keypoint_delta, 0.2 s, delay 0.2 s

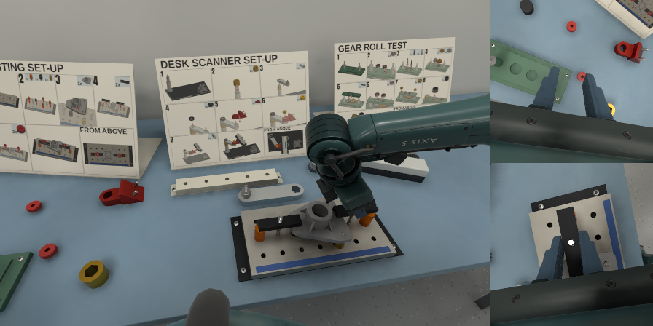R 226 392 300, 50 86 8, 15 0 -99, 22. L -460 250 209, -16 87 47, 95 -1 32, 32. Base. Camera 483, 0 67 74, 100 0 0

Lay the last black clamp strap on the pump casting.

R500510500504499479497499522 L500500500 B500500500
